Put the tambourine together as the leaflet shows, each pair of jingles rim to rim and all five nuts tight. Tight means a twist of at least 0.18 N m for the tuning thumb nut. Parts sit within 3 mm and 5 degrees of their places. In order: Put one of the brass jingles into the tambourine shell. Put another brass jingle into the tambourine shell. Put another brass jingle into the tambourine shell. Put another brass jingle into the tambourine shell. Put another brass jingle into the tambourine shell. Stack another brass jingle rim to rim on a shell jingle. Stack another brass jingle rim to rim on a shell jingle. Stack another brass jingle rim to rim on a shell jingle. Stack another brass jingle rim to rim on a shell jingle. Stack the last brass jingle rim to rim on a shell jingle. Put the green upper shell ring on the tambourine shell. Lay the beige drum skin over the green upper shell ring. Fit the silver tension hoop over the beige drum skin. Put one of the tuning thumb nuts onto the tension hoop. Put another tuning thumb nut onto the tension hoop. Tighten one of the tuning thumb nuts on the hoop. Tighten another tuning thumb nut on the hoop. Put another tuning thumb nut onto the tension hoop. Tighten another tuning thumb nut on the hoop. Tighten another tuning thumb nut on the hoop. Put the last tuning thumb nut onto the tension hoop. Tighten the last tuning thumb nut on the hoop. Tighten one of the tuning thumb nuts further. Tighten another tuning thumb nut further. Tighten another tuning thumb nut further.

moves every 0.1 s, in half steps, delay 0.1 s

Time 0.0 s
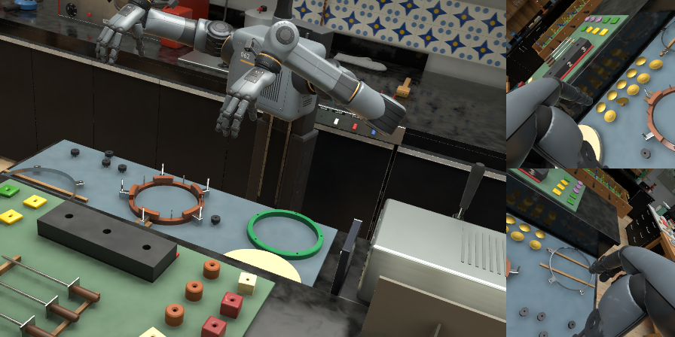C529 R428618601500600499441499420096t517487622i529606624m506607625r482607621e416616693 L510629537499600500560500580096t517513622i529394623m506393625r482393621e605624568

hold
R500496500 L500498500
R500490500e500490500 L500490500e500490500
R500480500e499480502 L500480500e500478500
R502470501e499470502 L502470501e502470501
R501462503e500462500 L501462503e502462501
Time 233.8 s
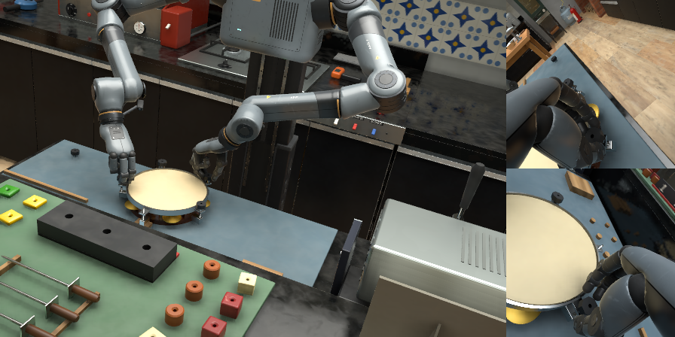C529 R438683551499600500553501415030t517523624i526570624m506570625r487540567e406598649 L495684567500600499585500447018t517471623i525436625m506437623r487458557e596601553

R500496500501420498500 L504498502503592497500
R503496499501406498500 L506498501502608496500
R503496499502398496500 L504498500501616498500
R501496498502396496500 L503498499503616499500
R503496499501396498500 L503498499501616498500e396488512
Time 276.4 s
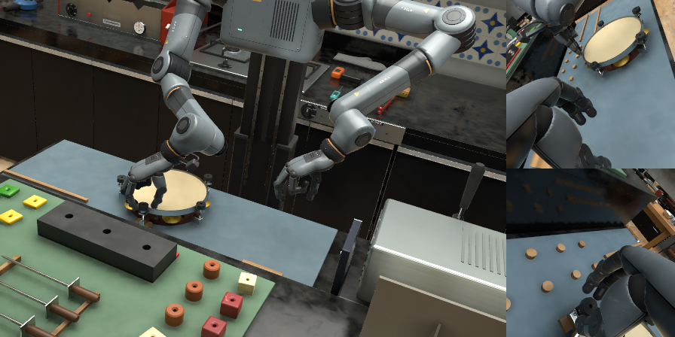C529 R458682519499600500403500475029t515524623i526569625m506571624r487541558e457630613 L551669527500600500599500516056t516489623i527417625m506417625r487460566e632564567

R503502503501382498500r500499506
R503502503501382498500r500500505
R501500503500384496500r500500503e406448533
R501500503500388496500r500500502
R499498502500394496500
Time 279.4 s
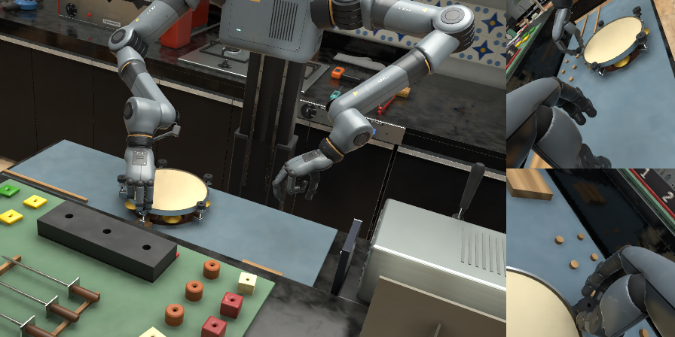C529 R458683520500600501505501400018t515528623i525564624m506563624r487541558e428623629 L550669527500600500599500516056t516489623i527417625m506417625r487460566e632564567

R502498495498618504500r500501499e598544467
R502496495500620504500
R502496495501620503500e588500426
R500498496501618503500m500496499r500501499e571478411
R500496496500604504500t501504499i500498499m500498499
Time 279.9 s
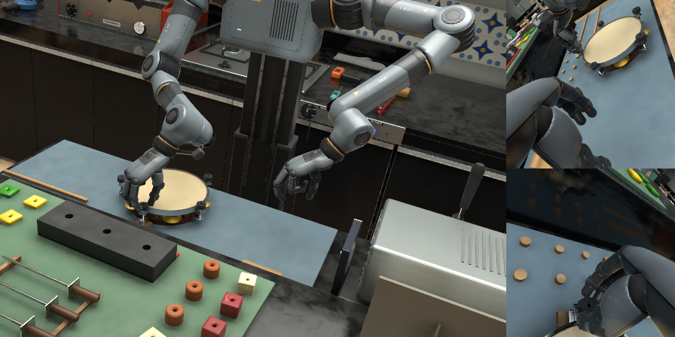C529 R458683520501600501413501451018t515528623i525564624m506563624r487542557e452633619 L551669528500600500599500516056t516489623i527417625m506417625r487460566e632564567

R502494496500580504500t500499500i500501500m500500499r500499500
R503496499501534503500m500501500r500499501
R503498499502480501500t501498500i500502500m500501500
R500500500500434500500t500497500i500502500m500501500e443516544
R502500501500402500500t500496500i500503500m500502499
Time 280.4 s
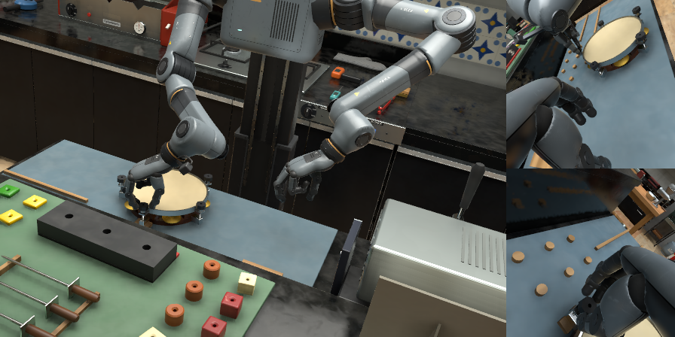C529 R458683519500600500400500496022t515527623i525565624m506566625r487542557e462629609 L551669527500600500599500516056t516489623i527417625m506417625r487460566e632564567

R503502503501388498500m500502499
R503502503501384498500e398490566
R501502503501382498500i500501500m500502500r500499502
R501500503501382498500t501500500i500502500m500502501r500499505
R499500502500388496500r500499505e414438516
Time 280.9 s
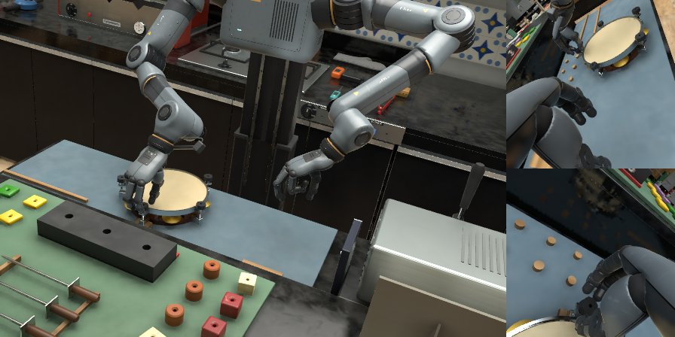C529 R459683520499600501463501407029t515523623i526569624m506569624r487541558e432626627 L551669528500600500599500516056t516489623i527417625m506417625r487460566e632564567

R497500501500394496500t501500500r500499506
R496498500500402496500r500499505
R494498499500414496500
R492498499501424498500
R495496498501426498500
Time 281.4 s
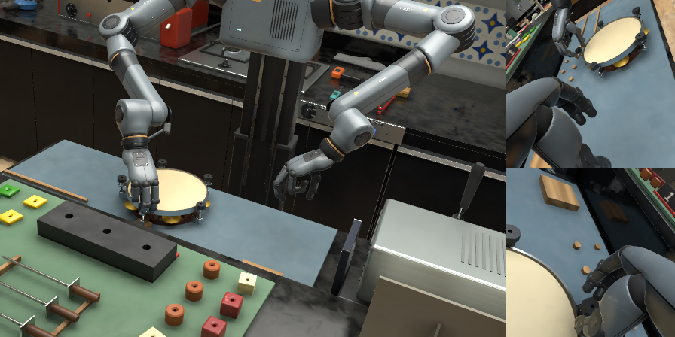C529 R459683521499600500547501412030t516523623i526570624m506570625r487540566e418609622 L551669528500600500599500516056t516489623i527417625m506417625r487460566e632564567

R497496497501424498500
R500494496501422498500
R502494496502420496500
R501496498502412496500
R499496497501406498500t501501500m500498500
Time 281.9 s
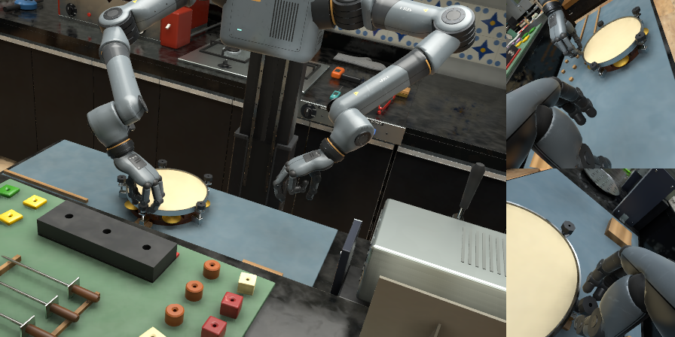C529 R458683520499600500594501466030t516523623i526570624m506570625r487540566e424603607 L551669528500600500599500516056t516489623i527417625m506417625r487460566e632564567

R502496496503416499500t501505500i499494500m500495500
R503496497503434499500i499491500m500495500
R504496500502472501500t500504500i500496500m500495500
R503496503502518501500t500503500i500501500m500495500
R500498504502552501500t500502500i500499500m500499500e430526558
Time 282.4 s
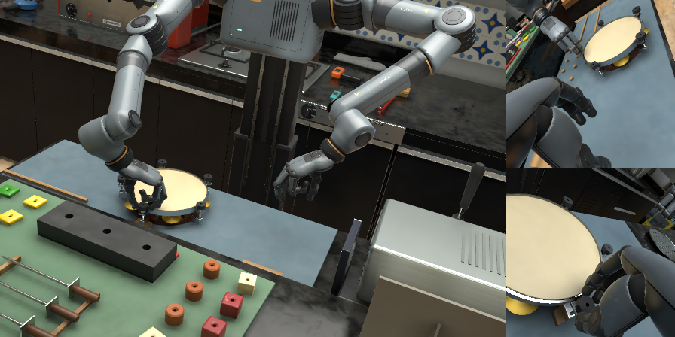C529 R458683520500600499596500528022t517526624i525565625m506565625r487540566e444600590 L551669527500600500599500516056t516489623i527417625m506417625r487460566e632564567

R500500504502582501500t500506499i500497500m500499499r500501499
R501500503500598500500t502510497i500494499m500498498r500500497
R504498502500598500500m500496498
R504500502500592500500t501510498i500494499m500493498r500500497
R504500500498588499500r500500497e470522568
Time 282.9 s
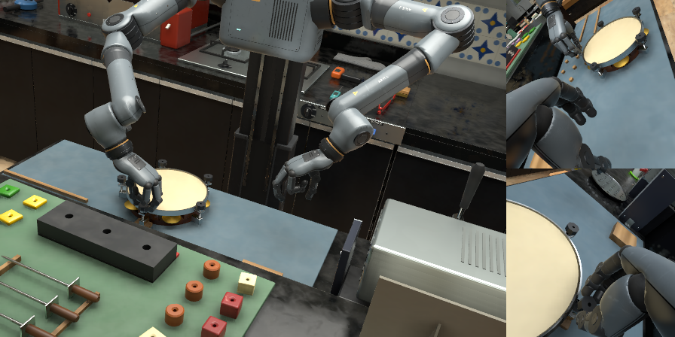C529 R458683520499600501590502457019t516529623i525564625m506565624r487540564e424606610 L551669528500600500599500516056t516489623i527417625m506417625r487460566e632564567

R505500498498584499500t501509498r500500497e492538562
R503498497498582499500r500500497
R503498497498586499500r500500497
R503498497497596501500
R504498495499604502500r500501498
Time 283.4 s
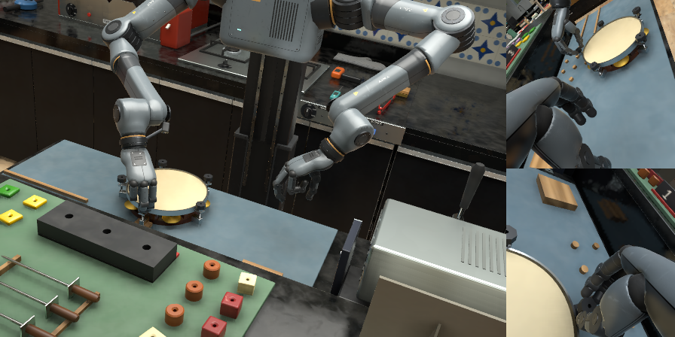C529 R458683520500600501531501405018t515529623i525562625m506564625r487540559e422616626 L551669527500600500599500516056t516489623i527417625m506417625r487460566e632564567

R504498495499612502500
R502498496499618502500
R500498496498620504500m500493497r500501499
R499498497500620504500e598514434
R499498497501620503500e573484415
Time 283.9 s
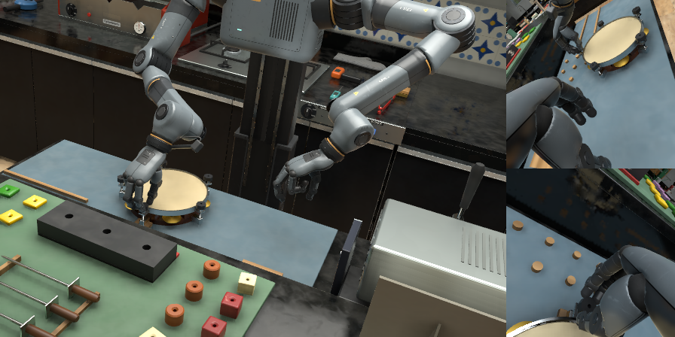C529 R458683520501600500433501426018t516528623i525562625m506564625r487541557e446633625 L551669527500600500599500516056t516489623i527417625m506417625r487460566e632564567

R499498497501612503500t501506499i500498499m500496498r500501500
R500496500503590503500t500502500i500499500m500499500r500500501e566470427
R502496501503564503500t500499500i500501500m500501500r500499500
R502496501501532503500i500502500m500501500r500499500
R502498501500510500500t500498500i500503500m500502500
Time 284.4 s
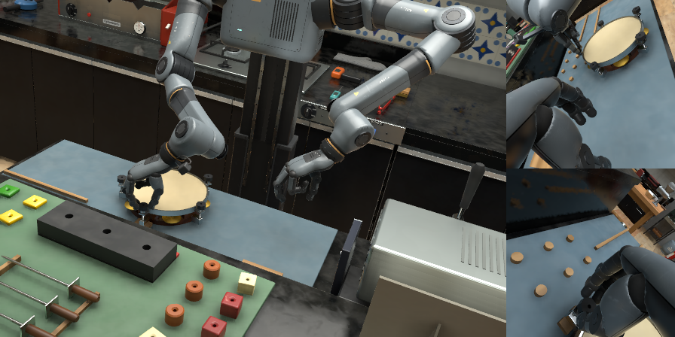C529 R458683519500600500400500507020t515527624i525562625m506565625r487542557e464628606 L551669527500600500599500516056t516489623i527417625m506417625r487460566e632564567

R501498503t500497500i500503500
Rt501495500i501507500m500505499r500500502
Rt501497500m500504499r500499505
Rr500499507
Rt501500500i500501500
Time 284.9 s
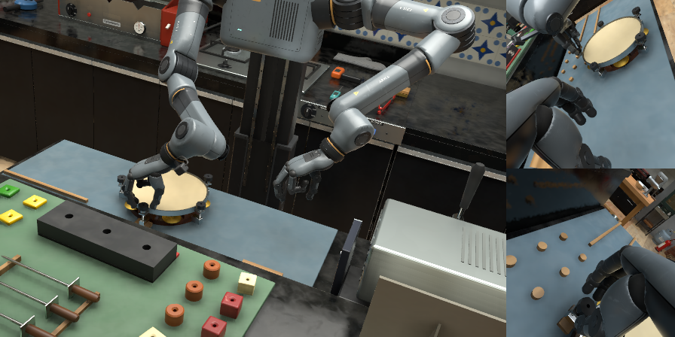C529 R458683520500600500401500511030t516523623i526570625m506570624r487541559e465627605 L551669528500600500599500516056t516489623i527417625m506417625r487460566e632564567

R500500500500486500500r500500504
R500500500500462500500m500499500r500500503
R499500502500432500500
R501500503501404498500e418520566
R503502503501388498500
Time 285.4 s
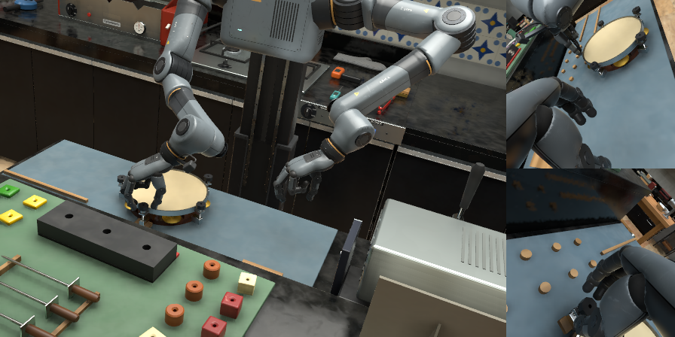C529 R458683519500600500402500482031t517523623i526571625m506571624r487540566e459630611 L551669527500600500599500516056t516489623i527417625m506417625r487460566e632564567

R501502503501384498500
R501502503499382497500e399472558
R503500503499382497500
R500500504499386497500
R499498502500392496500e419426494
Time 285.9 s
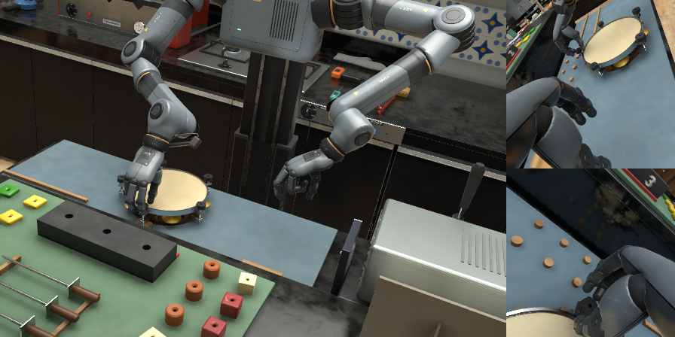C529 R459683520499600501471501404031t517523623i526571625m506570624r487540566e433626627 L551669528500600500599500516056t516489623i527417625m506417625r487460566e632564567

R497498501500400496500
R496498500500412496500
R496498500502422496500
R496496498501426498500
R496496498501424498500
